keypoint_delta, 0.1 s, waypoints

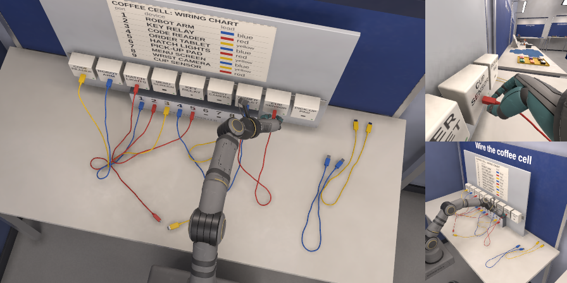R 194 1567 703, 20 72 66, 96 0 -29, 5, tips 10 29 104, 13 54 105, 6 38 53. Base. Camera 1755, 0 93 37, 100 0 0

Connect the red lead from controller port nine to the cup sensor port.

R500500488486499503509500497t502492501i500507500m500500504 B500500500
